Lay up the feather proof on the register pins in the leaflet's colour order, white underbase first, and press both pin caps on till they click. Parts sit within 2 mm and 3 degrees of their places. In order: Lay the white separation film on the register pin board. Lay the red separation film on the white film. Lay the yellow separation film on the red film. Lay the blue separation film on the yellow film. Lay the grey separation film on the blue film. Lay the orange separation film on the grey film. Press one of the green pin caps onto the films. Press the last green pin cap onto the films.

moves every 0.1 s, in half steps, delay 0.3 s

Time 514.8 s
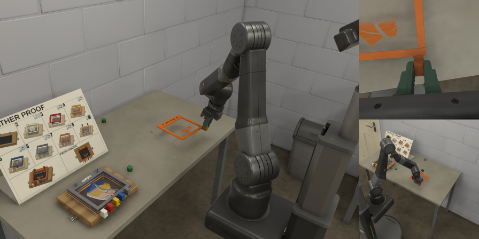C531 R540702569479596518565500576013e560572500

R439480408500496502500
R437490406
R435496407
R434498405498496502500
R436498405
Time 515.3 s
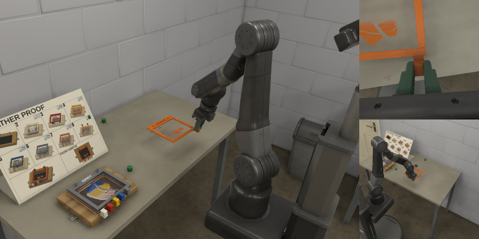C531 R526694549479596519564499577013e561567480

R437498406498496500500
R435498407
R435500407498496502500
R436500405
R436498405
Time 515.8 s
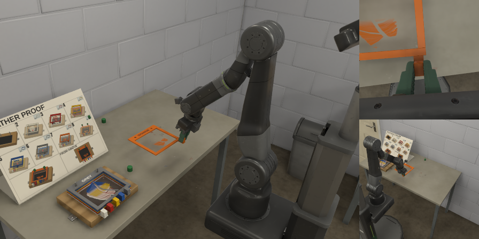C531 R511694526478596518562499578013e562566472

R435498407498496500500
R435500407
R435500407498496502500
R435498407
R435498407
